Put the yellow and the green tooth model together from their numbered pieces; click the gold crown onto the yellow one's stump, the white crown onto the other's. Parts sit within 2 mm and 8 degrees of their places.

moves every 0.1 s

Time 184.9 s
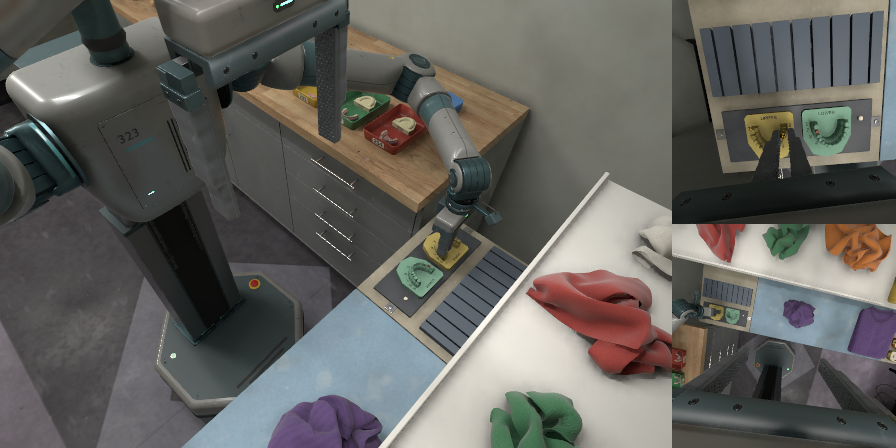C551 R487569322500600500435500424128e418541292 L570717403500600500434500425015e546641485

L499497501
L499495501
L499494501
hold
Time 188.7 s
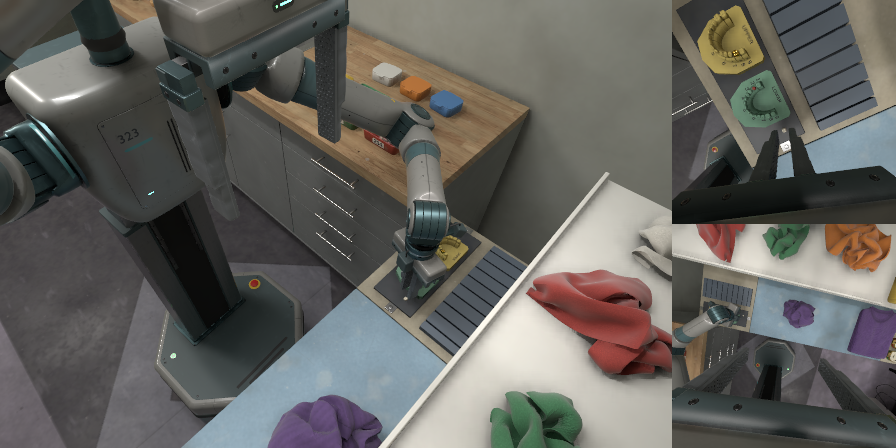C551 R487569322500600500435500424128e418541292 L543717373500600500548500412019e544659457

L497511499
L498506500
hold
L499500500
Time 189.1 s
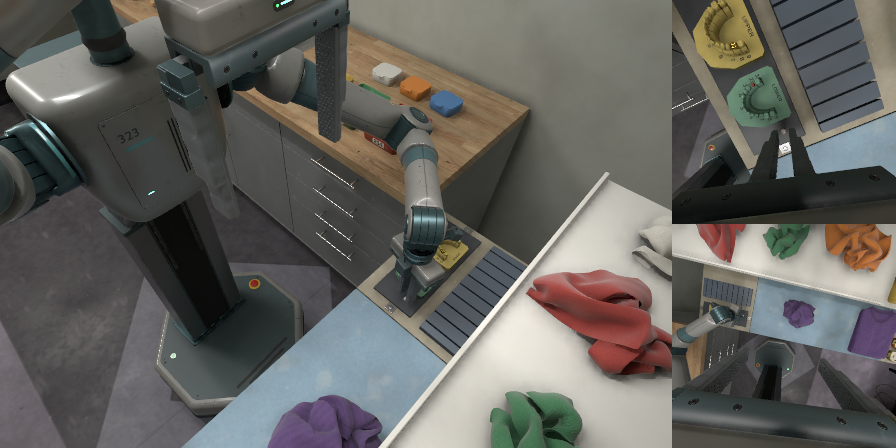C551 R487569322500600500435500424128e418541292 L543720373500600500550500413019e544660457

hold
hold
L500504501
L500509501
L500512501
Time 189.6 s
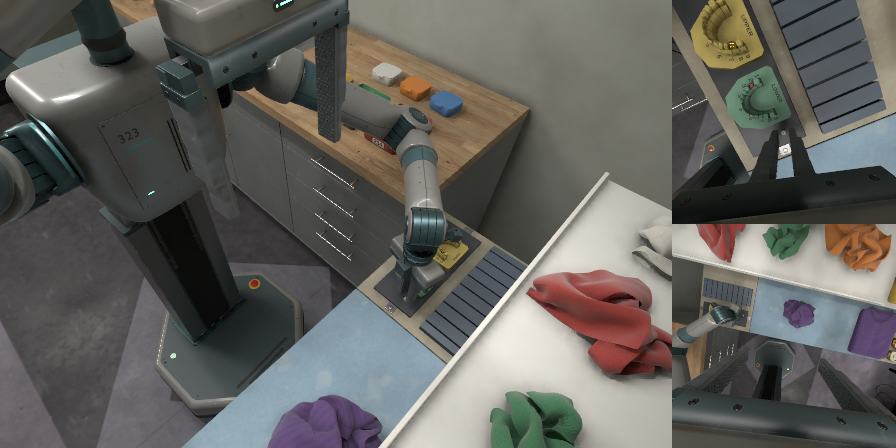C551 R487569322500600500435500424128e418541292 L543722373500600500550500413019e543661457

L499512500
L498509500
L498506500
hold
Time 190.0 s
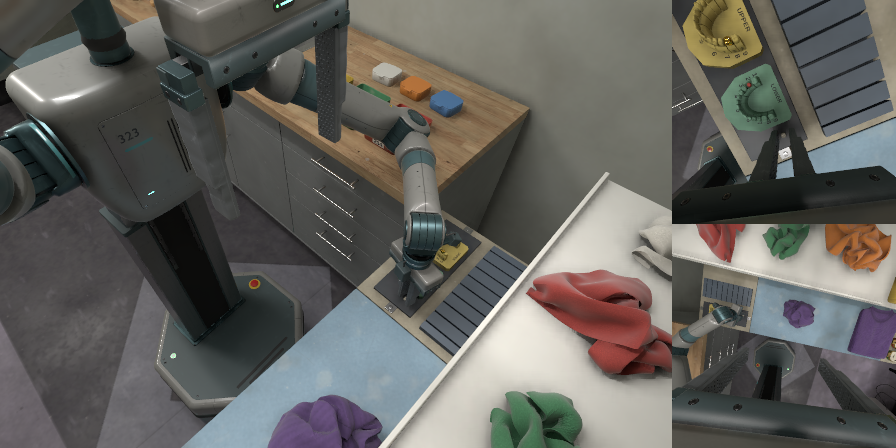C551 R487569322500600500435500424128e418541292 L543725373500600500550500413019e542662458

hold
hold
hold
L499499500500500500494
hold
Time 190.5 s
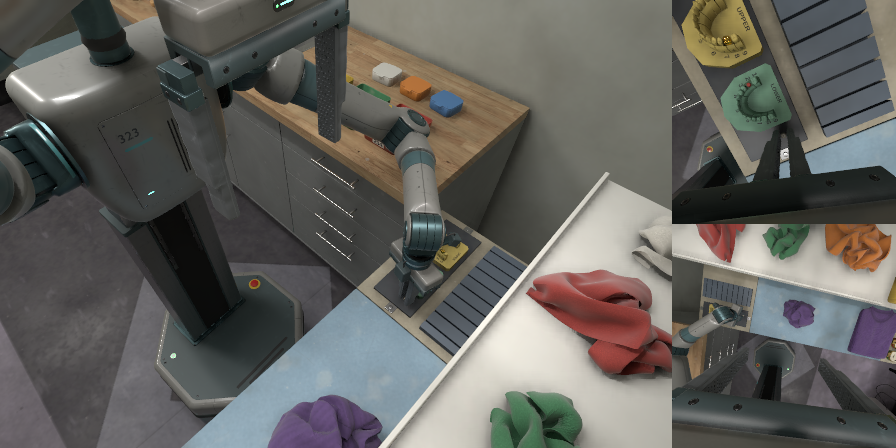C551 R487569322500600500435500424128e418541292 L543725373500600500550500413013e542663458

L499499500500500500495
hold
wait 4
L499492501
L499485501
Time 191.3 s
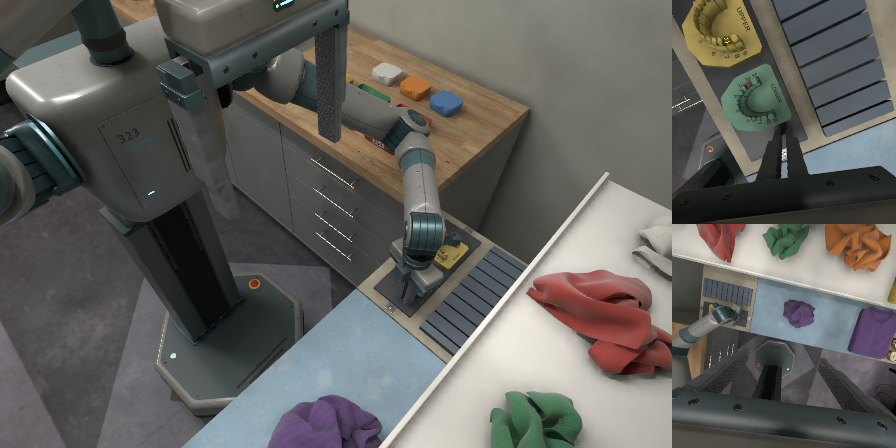C551 R487569322500600500435500424128e418541292 L543725373500600500550500413009e542662458

L500474501e507488498
L500468501500501500500e509484497
L502467504500508500500
L506471509500517500500
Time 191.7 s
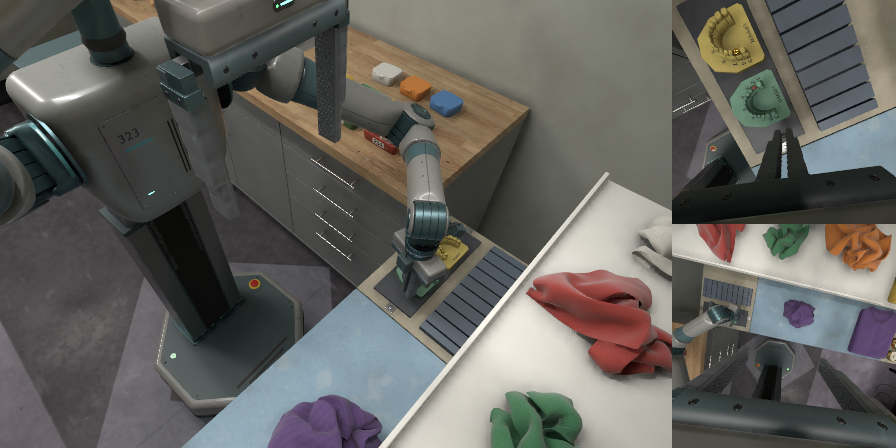C551 R487569322500600500435500424128e418541292 L543716373500600500547500412009e545658458

L513480518500533500500
L519488526500547500500e508476525
L524495533500558500500e508471532
L526498536500564500500e507470534
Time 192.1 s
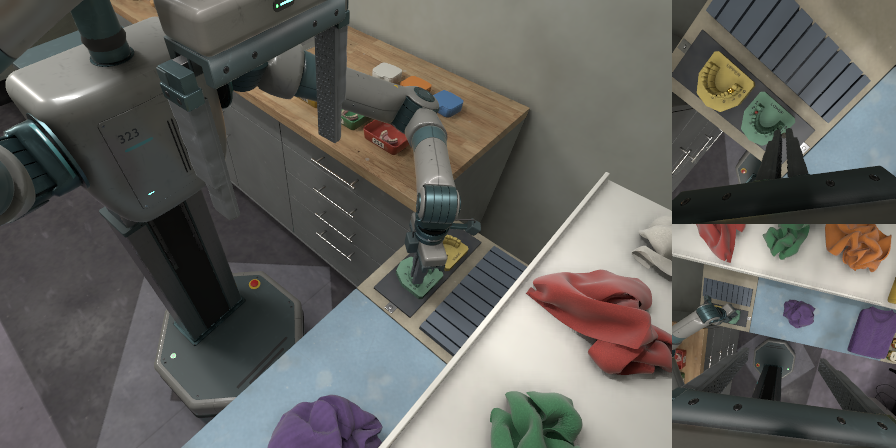C551 R487569322500600500435500424128e418541292 L548713379500600500509500400009e547651464

L528499537500566500500
L527499536500566500500
L523500531500557500500
L517501524500545500500
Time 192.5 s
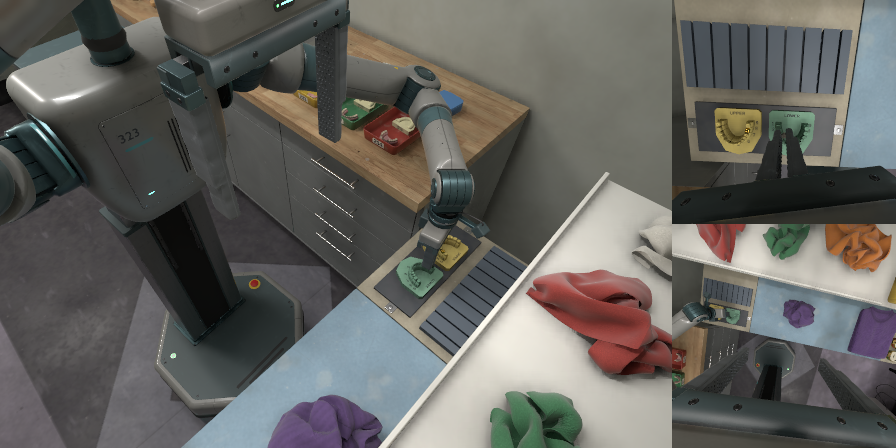C551 R487569322500600500435500424128e418541292 L558713391499600500439500421009e548644475

L511503516500529499500
L505505508
L501506503
L499505501
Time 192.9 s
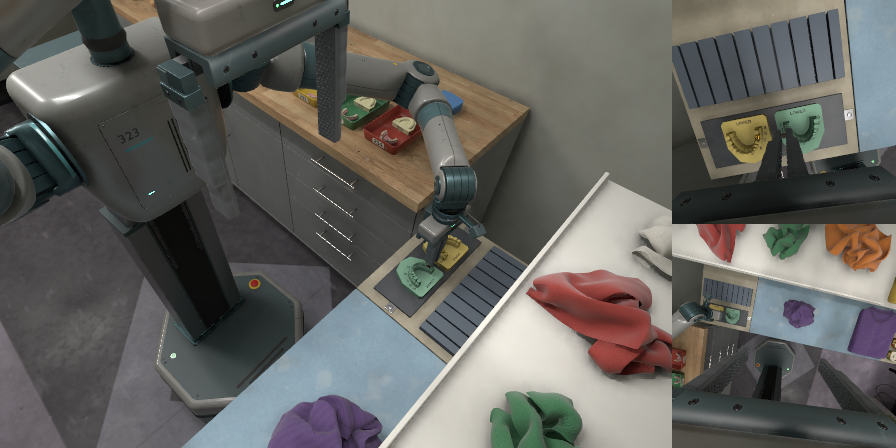C551 R487569322500600500435500424128e418541292 L560715394500600500425500433009e548642478

L499503500
L499501500
hold
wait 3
L498500499
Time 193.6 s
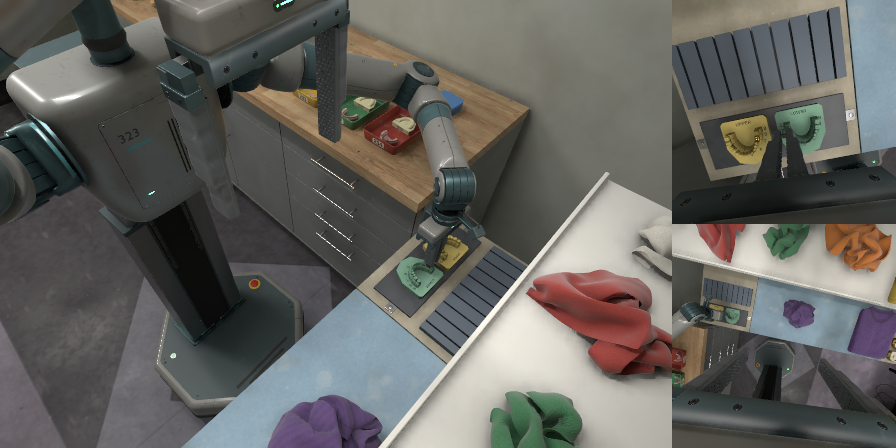C551 R487569322500600500435500424128e418541292 L560715394500600500425500433009e548643478

L497501498
L496501497
L496500496
L495499495
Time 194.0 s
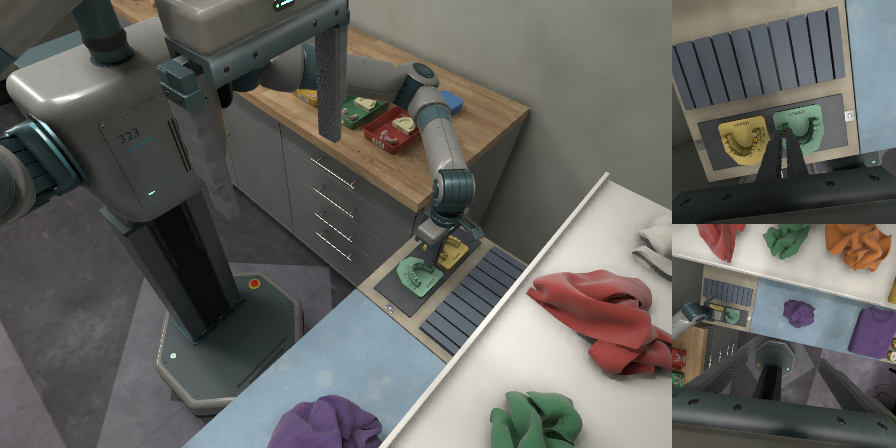C551 R487569322500600500435500424128e418541292 L560716393500600500425500433009e548643478

L496499496
L497500497
L498501498
L498502499
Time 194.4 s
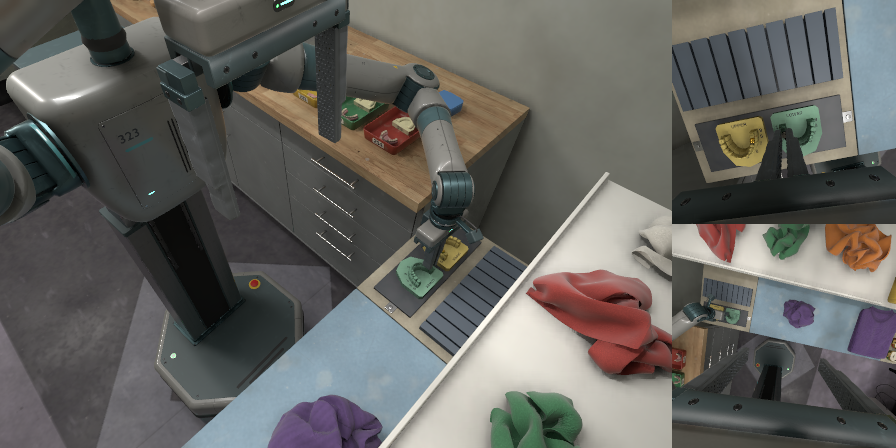C551 R487569322500600500435500424128e418541292 L559716392500600500425500433009e548644477

hold
hold
L499500500
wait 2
L499500500500500500506
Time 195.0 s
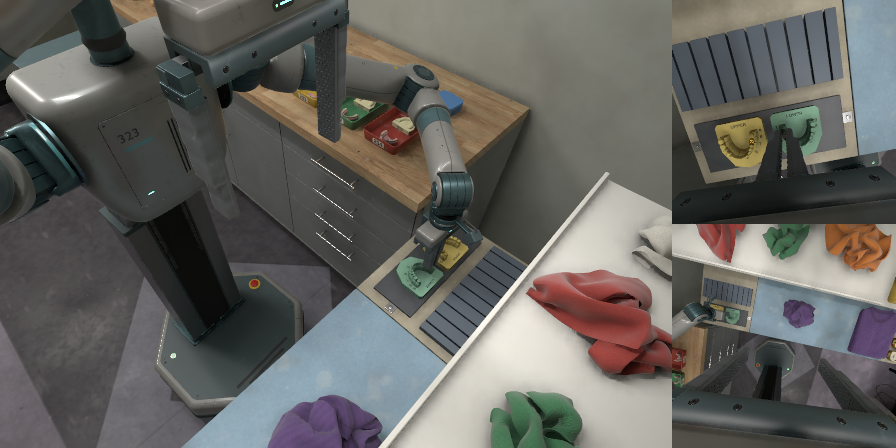C551 R487569322500600500435500424128e418541292 L559717392500600500425500433009e548644477

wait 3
L499499500
L499496500
L499494500
hold
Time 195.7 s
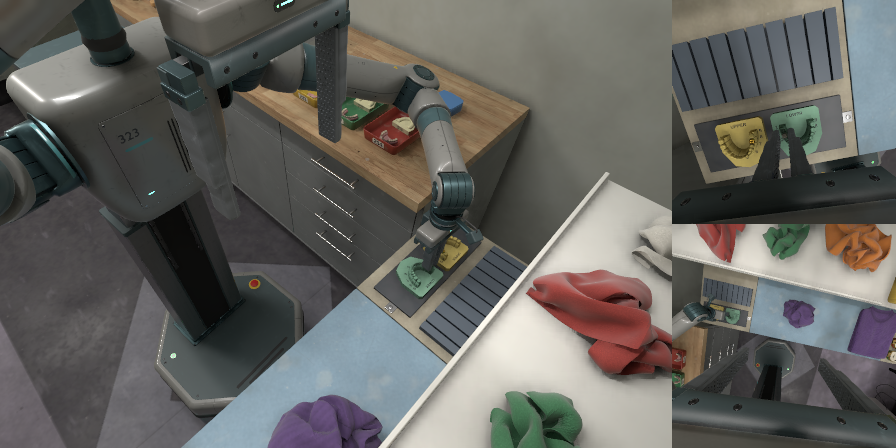C551 R487569322500600500435500424128e418541292 L559716392500600500425500433015e548644477

hold
hold
hold
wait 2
L499498500500500500495
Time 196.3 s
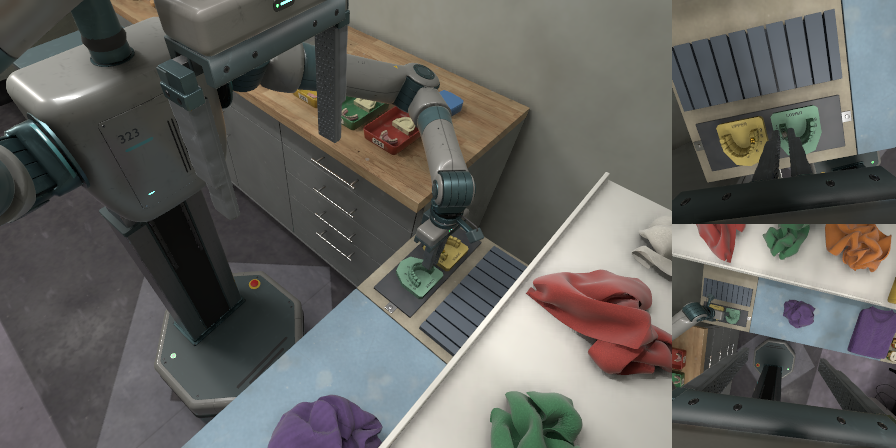C551 R487569322500600500435500424128e418541292 L559715392500600500425500433015e548643477

hold
L499498500500500500497
hold
L498499500500500500497
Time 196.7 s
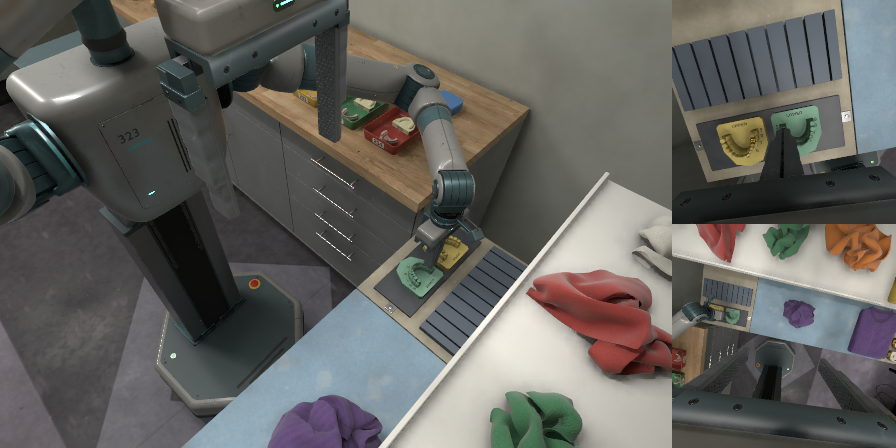C551 R487569322500600500435500424128e418541292 L559715392500600500425500433002e548643477

L498501500
L498503500
L498505500
L499506500
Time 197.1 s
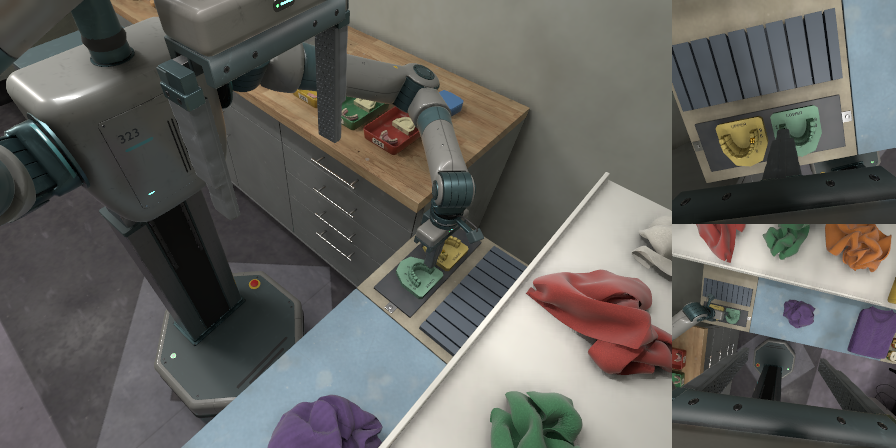C551 R487569322500600500435500424128e418541292 L559716392500600500425500433000e548644477

L499505500
hold
hold
hold
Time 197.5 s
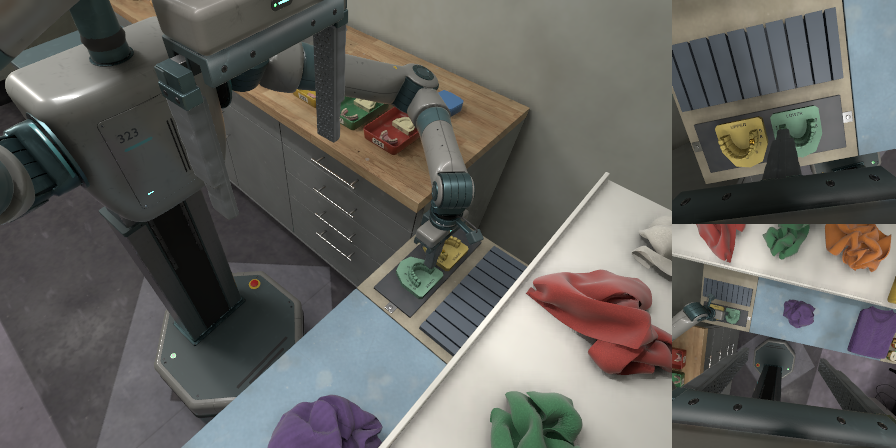C551 R486569322500600500435500424128e418541292 L559717392500600500425500433000e548644477

L498496500500500500514
L499488500500500500540
L501474500500500500536
L504458500500500500533
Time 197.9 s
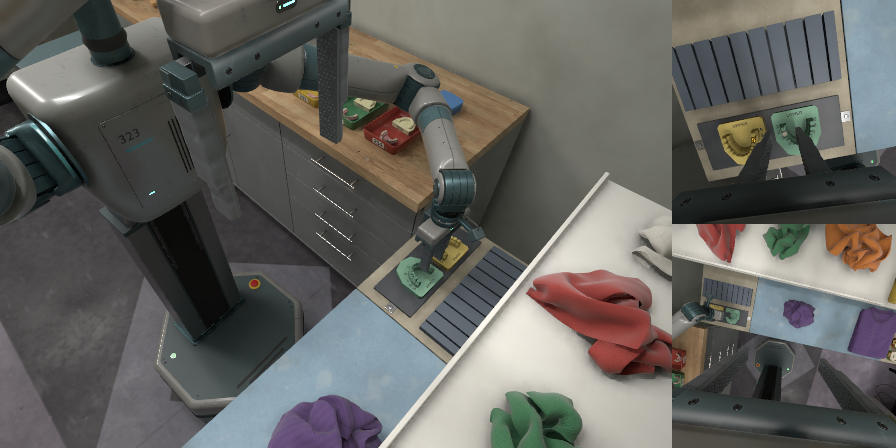C551 R487569322500600500435500424128e418541292 L559713392500600500425500433057e548643477

L509448499
L514444498500500500528e509475493
L520448496
L524454495
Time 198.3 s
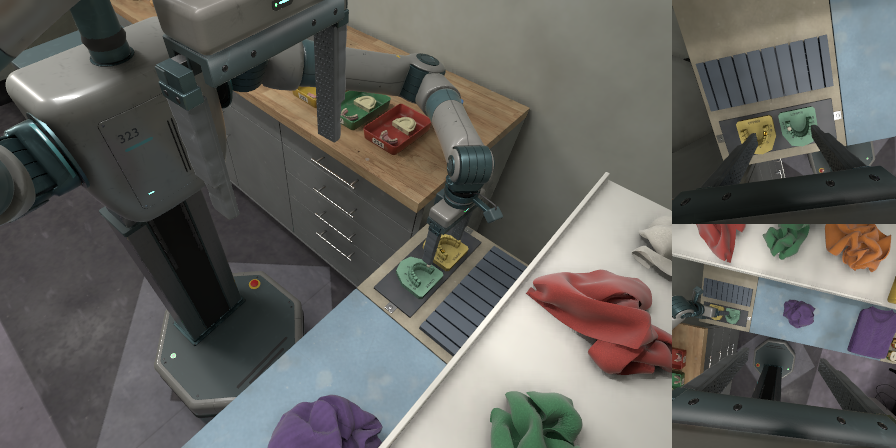C551 R486569322500600500435500424128e418541292 L563699392500600500425500433098e550636476

L522466496
L518476497
hold
L505493499500501499505
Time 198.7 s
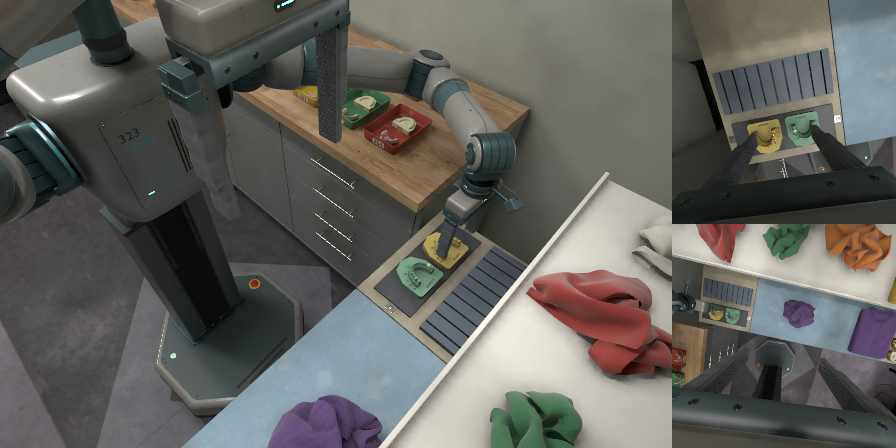C551 R487569322500600500435500424128e418541292 L569690390499600500425499433098e552632474

L501497500
L500498500500500499497
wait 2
L498499500500500500507
hold
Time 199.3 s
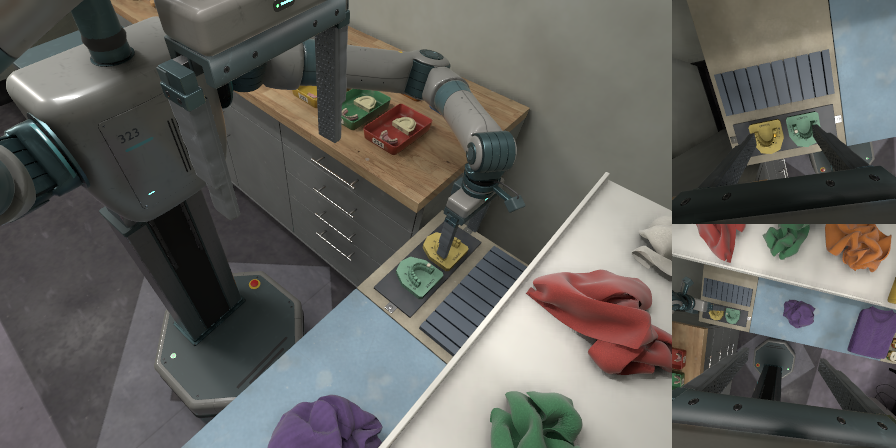C551 R487569322500600500435500424128e418541292 L570690390500600500425500434103e552632473

hold
hold
hold
hold
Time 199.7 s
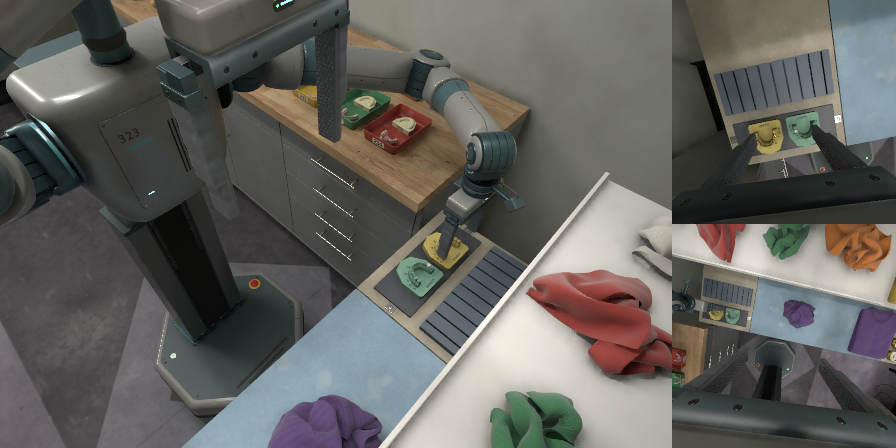C551 R487569322500600500435500424128e418541292 L570690390500600500425500434100e552632473

hold
hold
hold
hold
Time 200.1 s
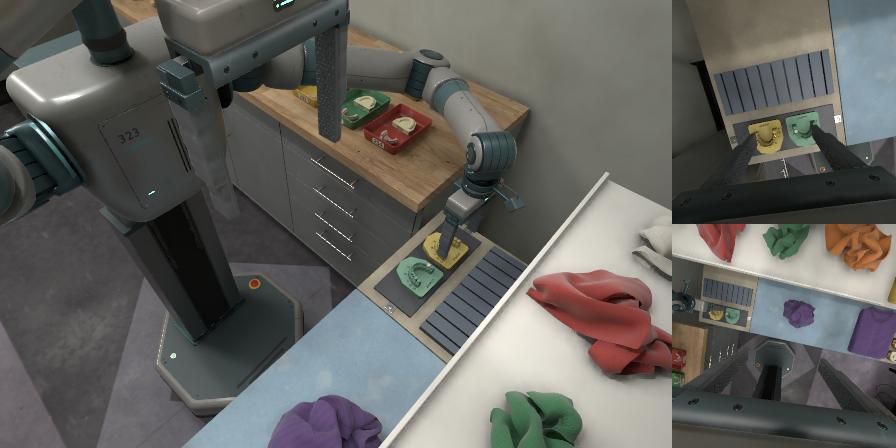C551 R487569322500600500435500424128e418541292 L570690390500600500425500434100e552632473

done
